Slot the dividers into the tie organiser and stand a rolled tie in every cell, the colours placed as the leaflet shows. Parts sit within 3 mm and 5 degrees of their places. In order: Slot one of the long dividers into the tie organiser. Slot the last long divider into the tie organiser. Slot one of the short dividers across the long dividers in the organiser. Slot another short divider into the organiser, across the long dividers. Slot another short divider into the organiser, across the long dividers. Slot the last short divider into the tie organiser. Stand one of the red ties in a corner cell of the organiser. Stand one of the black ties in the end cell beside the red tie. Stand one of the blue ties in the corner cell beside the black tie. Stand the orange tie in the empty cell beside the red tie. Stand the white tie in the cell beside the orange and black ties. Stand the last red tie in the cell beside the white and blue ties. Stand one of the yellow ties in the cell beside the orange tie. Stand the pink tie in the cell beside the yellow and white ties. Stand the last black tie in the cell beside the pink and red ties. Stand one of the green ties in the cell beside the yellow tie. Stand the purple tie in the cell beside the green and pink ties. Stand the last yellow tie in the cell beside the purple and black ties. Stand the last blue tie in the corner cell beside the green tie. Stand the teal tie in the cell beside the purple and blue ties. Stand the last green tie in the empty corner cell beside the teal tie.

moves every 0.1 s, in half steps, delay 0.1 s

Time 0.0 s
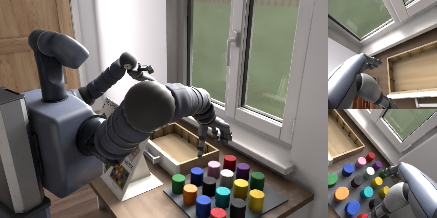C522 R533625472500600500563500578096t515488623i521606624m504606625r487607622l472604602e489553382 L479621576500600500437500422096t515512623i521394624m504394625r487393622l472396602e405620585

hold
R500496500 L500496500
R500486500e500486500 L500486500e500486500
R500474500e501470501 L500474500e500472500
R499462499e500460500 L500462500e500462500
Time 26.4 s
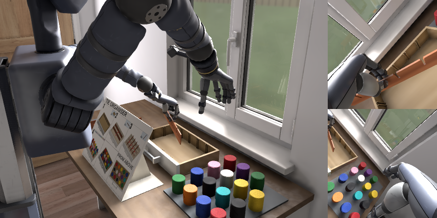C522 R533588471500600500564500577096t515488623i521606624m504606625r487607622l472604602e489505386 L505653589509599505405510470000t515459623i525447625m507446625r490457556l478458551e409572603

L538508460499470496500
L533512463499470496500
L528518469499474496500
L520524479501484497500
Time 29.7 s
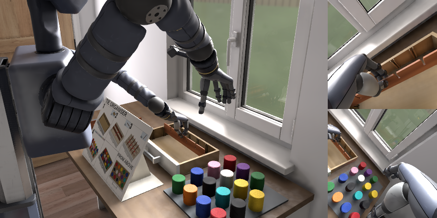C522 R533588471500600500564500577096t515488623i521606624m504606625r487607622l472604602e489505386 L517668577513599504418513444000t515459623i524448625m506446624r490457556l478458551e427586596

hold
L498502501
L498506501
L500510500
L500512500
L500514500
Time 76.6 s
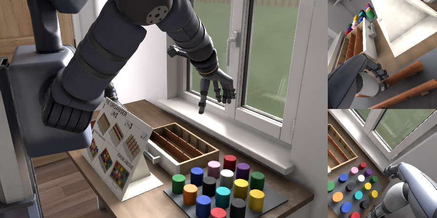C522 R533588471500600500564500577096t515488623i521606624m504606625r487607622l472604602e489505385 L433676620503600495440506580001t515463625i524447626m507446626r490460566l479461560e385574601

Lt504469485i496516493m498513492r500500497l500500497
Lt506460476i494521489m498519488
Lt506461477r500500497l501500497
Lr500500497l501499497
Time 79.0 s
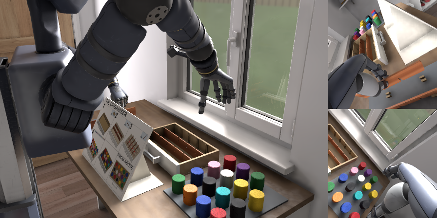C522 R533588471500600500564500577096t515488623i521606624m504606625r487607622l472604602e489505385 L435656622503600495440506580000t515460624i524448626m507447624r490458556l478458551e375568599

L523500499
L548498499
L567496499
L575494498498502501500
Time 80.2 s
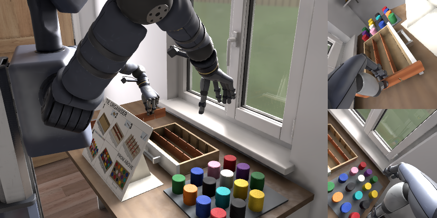C522 R533588471500600500564500577096t515488623i521606624m504606625r487607622l472604602e489505386 L478654613502600493442507581000t515460624i524448626m507447624r490458556l478458551e404574603

L563498439499500498500e532500498
L561498437497502499500e541498497
L560500435e540500495
L556502433e537502494
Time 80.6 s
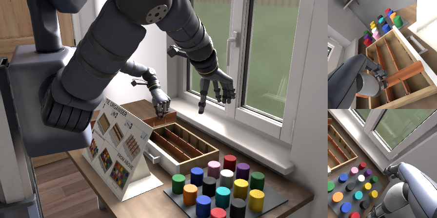C522 R533588471500600500564500577096t515488623i521606624m504606625r487607622l472604602e489505386 L491654599502600492442508581000t515460624i524448626m507447624r490458556l478458551e412574602

L553502431
L551500429
L547500427
L546502426e541500489
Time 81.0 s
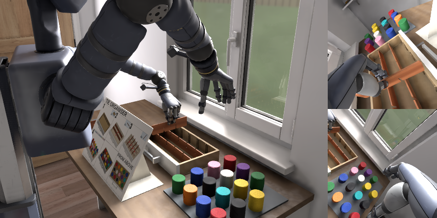C522 R533588471500600500564500577096t515488623i521606624m504606625r487607622l472604602e489505386 L503654584502600492442508581000t515460624i524448626m507447624r490458556l478458551e420575601

L548504424e544498487
L547502423e548500485
L545500424e547500483
L541502429t506463478i493523488r500499500e545500482
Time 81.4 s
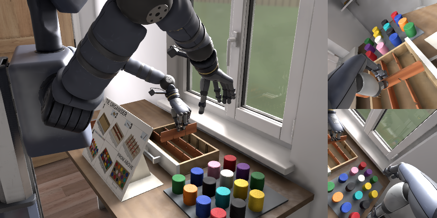C522 R533588471500600500564500577096t515488623i521606624m504606625r487607622l472604602e489505386 L514655567502600491442508581000t515460624i524448626m507447624r490458556l478458551e429575598

L537508437e544504480
L534514446e542508479
L524522460e531514482
L514526474e522518486
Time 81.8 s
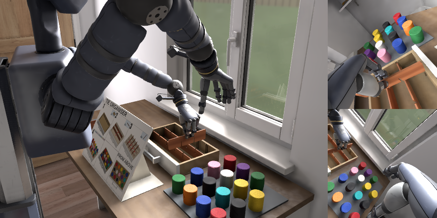C522 R533588471500600500564500577096t515488623i521606624m504606625r487607622l472604602e489505385 L522657553502600492442508581000t515460624i524449626m507447624r490457556l478458551e440576593

L507516488e512512492
L501506497e503504498
hold
hold
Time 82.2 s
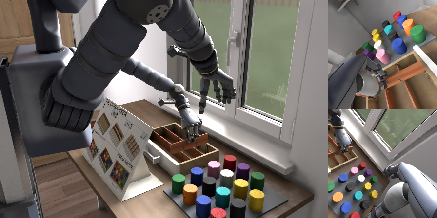C522 R533587471500600500564500577096t515488623i521606624m504606625r487607622l472604602e489505386 L523660551502600492442508581000t515460624i524449626m507447624r490457556l478458551e442578591

L500502500
L500504500498498501500
L499506498
L499506498500498500500
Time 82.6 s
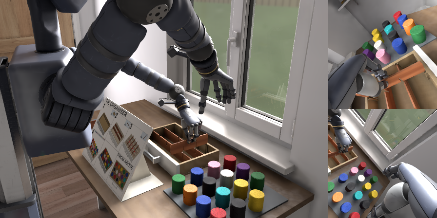C522 R533588471500600500564500577096t515488623i521606624m504606625r487607622l472604602e489505386 L523661551502600491442508581000t515460624i524449626m507447624r490457556l478458551e442578591

L499504498
L499502498500498500500
L500502500
hold
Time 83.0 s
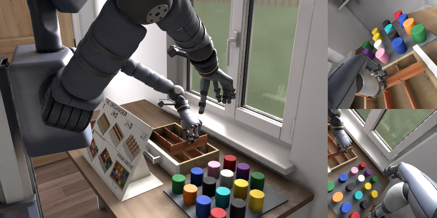C522 R533588471500600500564500577096t515488623i521606624m504606625r487607622l472604602e489505386 L523662551502600491441508580000t515460624i524449626m507447624r490457556l478458551e442579591

hold
hold
L500502500502500499500
L500504500
L500508500
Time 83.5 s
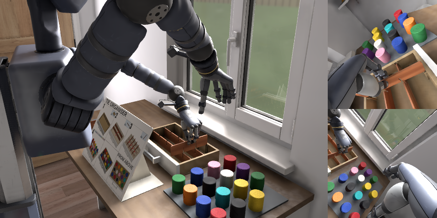C522 R533588471500600500564500577096t515488623i521606624m504606625r487607622l472604602e489505386 L523662551502600492440508580000t515460624i524449626m507447624r490457556l478458551e442579591

L501510502
L501510502
L500512500
L500514500
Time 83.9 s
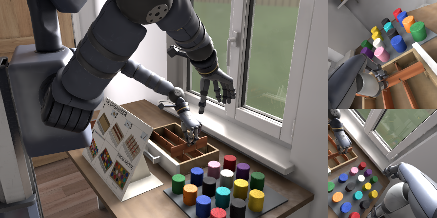C522 R533588471500600500564500577096t515488623i521606624m504606625r487607622l472604602e489505386 L523664551502600492441508580000t515460624i524449626m507447624r490457556l478458551e443580591

L500514500
L500512500
L500510500
L500510500
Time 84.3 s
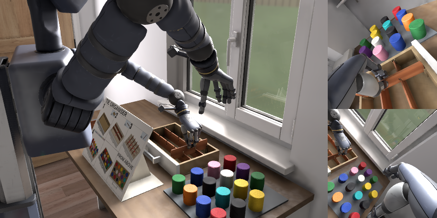C522 R533588471500600500564500577096t515488623i521606624m504606625r487607622l472604602e489505386 L523667551502600492441508580000t515460624i524449626m507447624r490457556l478458551e443583590

L500512500
L498512501
L498510501
L498508501
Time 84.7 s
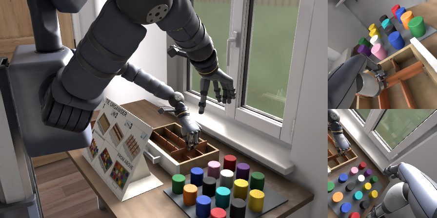C522 R533588471500600500564500577096t515488623i521606624m504606625r487607622l472604602e489505386 L523670551502600492441508580000t515460624i524449626m507447624r490457556l478458551e443584589

L500506500t507463478i493523487
hold
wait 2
L500502500
L499506498
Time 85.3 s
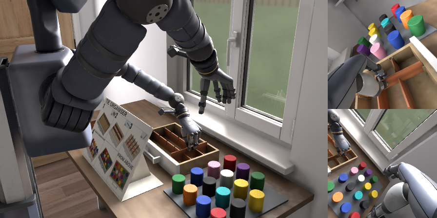C522 R533588471500600500564500577096t515488623i521606624m504606625r487607622l472604602e489505386 L523671551502600492441508580000t515460624i524449625m507447624r490457556l478458551e443585589

L499508498
L500508500
L499510503
L498512501
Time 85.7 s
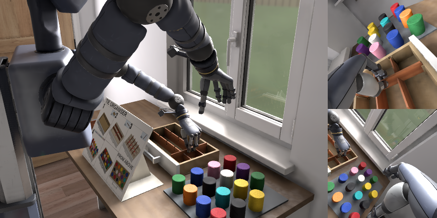C522 R533588471500600500564500577096t515488623i521606624m504606625r487607622l472604602e489505386 L523673551502600492441508580000t515460624i524449625m507447624r490457556l478458551e443586588

L498512501e507500496
L501510502e507500496
L501508502
hold
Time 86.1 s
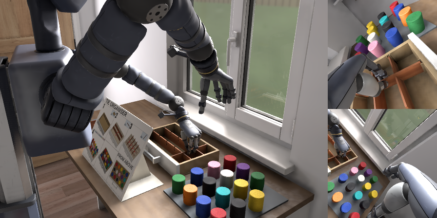C522 R533588471500600500564500577096t515488623i521606624m504606625r487607622l472604602e489505386 L523675551502600492441508580000t515460624i524449625m507447624r490457556l478458551e444587588

L500502500
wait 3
Lt503480491i497512494m498509495
Lt500499500i500501500m500501500
Lt500501500i500498500m501499500
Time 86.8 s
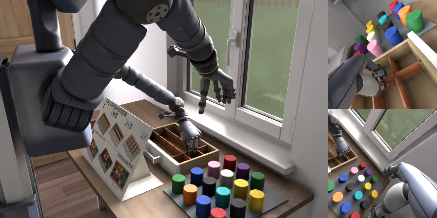C522 R533588471500600500564500577096t515488623i521606624m504606625r487607622l472604602e489505386 L523676551502600492441508580000t515460624i524448625m507447625r490457556l478458551e444588587

Lt500502500i500497500m501497500
Lt500503499i500497499m500497499
Lt500507500i501490500m500493500r500501502l500501501
Li500492500m500494500r500500504l501503503
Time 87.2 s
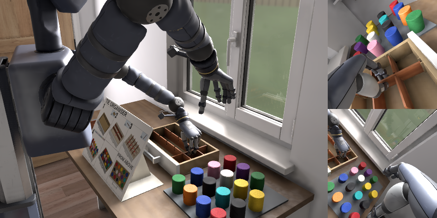C522 R533588471500600500564500577096t515488623i521606624m504606625r487607622l472604602e489505386 L523676551502600492441508580004t515463624i524445625m507443625r490457556l478458551e444588587

Lt500503501m499496501r500501503l501502505
Li499499500r500503504l500501503
Lr500502504l500500502
Lr500502504l500500502
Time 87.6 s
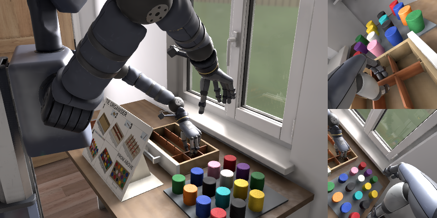C522 R533588471500600500564500577096t515488623i521606624m504606625r487607622l472604602e489505386 L523676551502600492440508580016t514469624i524437625m506438625r490459560l479461555e444588587

Lr500500502
Lr500500502l500500502
hold
Lr500500502l500500502
hold
Ll501500501
L498488501
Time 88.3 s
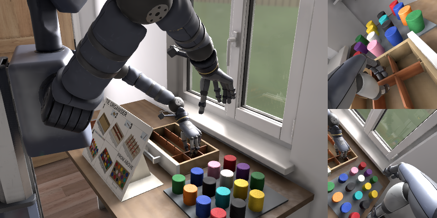C522 R533588471500600500564500577096t515488623i521606624m504606625r487607622l472604602e489505386 L523676551502600492441508580016t515469625i524437625m506438625r490460566l478461559e444588587

L497470502
L493456512
L485454524
L475460538
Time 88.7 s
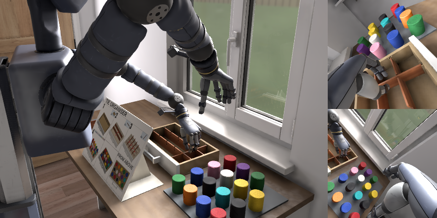C522 R533588471500600500564500577096t515488623i521606624m504606625r487607622l472604602e489505386 L522670552503600492441508580016t515468625i524437625m506438625r490460566l479461559e443584590

L465470552501500502500e460474527
L457476562e455476526
L453478570500500500500e447484526
L451482574e445488522
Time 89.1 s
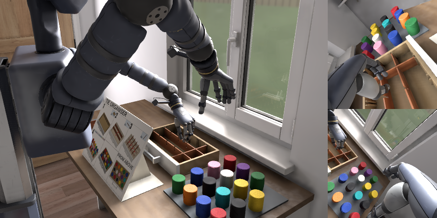C522 R533588471500600500564500577096t515488623i521606624m504606625r487607622l472604602e489505386 L515663563502600493440507580016t515468625i524438625m506438625r490460566l479461559e434579595

L451486574
L454486574
L451486574503498501500
L447486572
